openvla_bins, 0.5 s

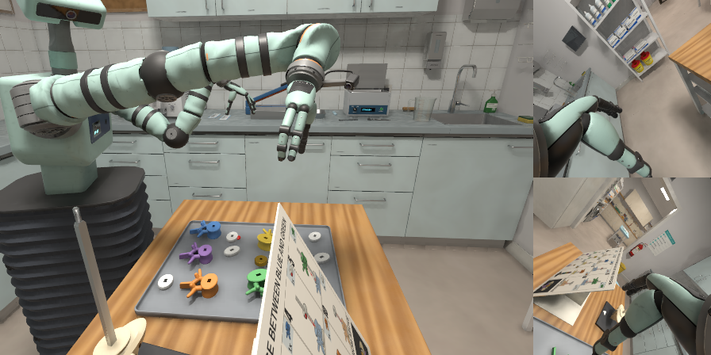R 46 -43 486, -12 97 22, -30 17 -94, 81, tips 13 -10 103, 18 89 104, 3 90 105. L -99 -247 1148, 1 93 37, -98 8 -17, 81, tips 13 10 103, 18 -89 104, 3 -90 105. Base. Camera 1305, -1 -93 -37

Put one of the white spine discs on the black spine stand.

166 70 188 109 66 89 255 128 128 128 128 128 128 128 128 128 128 128 128 128 128 128 255 128 128 128 128 128 128 128 128 128 128 128 128
